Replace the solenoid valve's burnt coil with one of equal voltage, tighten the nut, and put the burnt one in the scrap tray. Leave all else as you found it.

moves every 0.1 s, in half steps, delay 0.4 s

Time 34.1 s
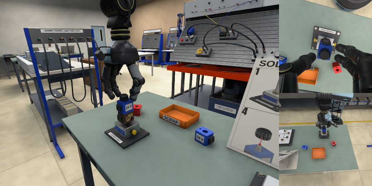C519 R486540379500600501428499569049t500462675i530535678m500535678r470623659e411402323

R500500492498594499500
R500500494500594500500
R498500491500594500500
R496500493500594500500
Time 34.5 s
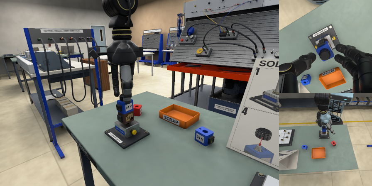C519 R487540377500600501489499599049t500462675i530535678m500535678r470623659e408401330

R493500494500594500500
R493500494500594500500
R493498496498596499500
R494498498498596499500
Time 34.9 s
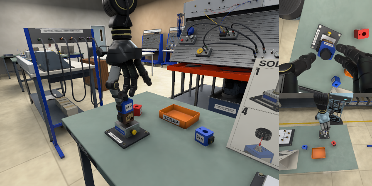C519 R487540376500600501556499583049t500462675i530535678m500535678r470623659e405399336

R494498500500594500500
R492500498500594500500
R492500500500594500500
R493500504500594500500
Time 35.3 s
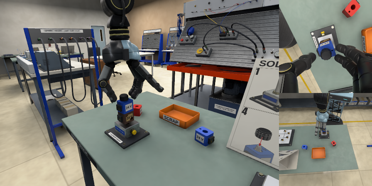C519 R485540375501600500596499527049t500462675i530535678m500535678r470623659e402398342

R493500504500594500500
R493500504500594500500
R495500505500594500500
R497498505500594500500
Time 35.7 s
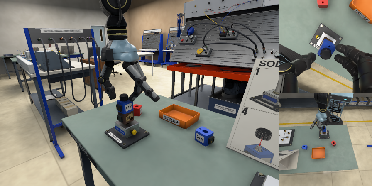C519 R484539375501600500591499459049t500462675i530535678m500535678r470623659e398398349

R496500507500594500500
R498500508498594499500
R500500508498596501500
R502500509500596500500
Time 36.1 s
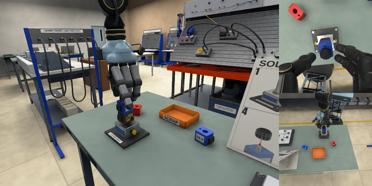C519 R483539376500600500544500410049t500462675i530535678m500535678r470623659e395398356

R502502507500594500500
R503500505500594500500
R505502505500590500500
R505500505500574500500
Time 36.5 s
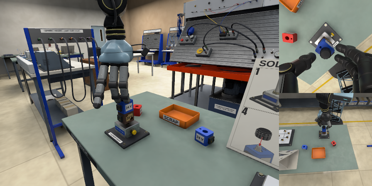C519 R483539378499600499475499403049t500462675i530535678m500535678r470623659e392400364

R503500503500554500500t500501500i500499500m500499500r500502498
R502500501500530500500t500504500i500496500m500495500
hold
Rt500504500i500496500m500495500
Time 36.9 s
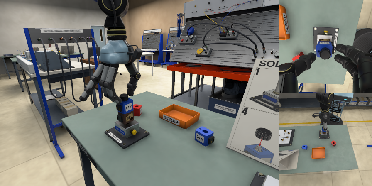C519 R484540379499600500421500439049t500462675i530535678m500535678r470623659e390403372

Rt500504500i500496500m500495500
Rt500504500i500496500m500495500
Rt500504500i500496500m500495500
Rt500504500i500496500m500495500
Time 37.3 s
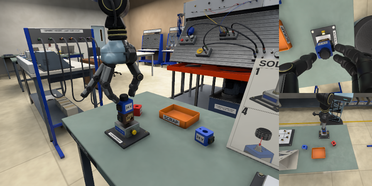C519 R484540379499600500411499455042t500465675i530531678m500531678r470622660e389404376

Rt500504500i500496500m500495500
Rt500504500i500496500m500495500
Rt500504500i500496500m500495500
Rt500504500i500496500m500495500
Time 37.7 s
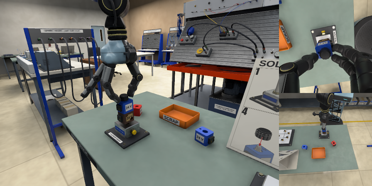C519 R484540379499600500411499455032t500470675i530527678m500525678r470621660e389404376

Rt500504501i500496501m500501500
Rt500499501i500496501
Rt500498500i500496500
Ri500494500
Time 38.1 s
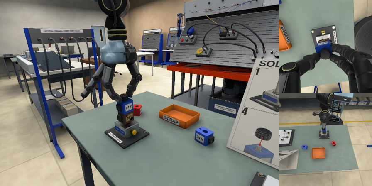C519 R484540379499600500411499455024t500474675i530522678m500521678r470621660e389404376

Ri500494500
Ri500495500
Ri500494500
Rt500501500i500499500m500499500
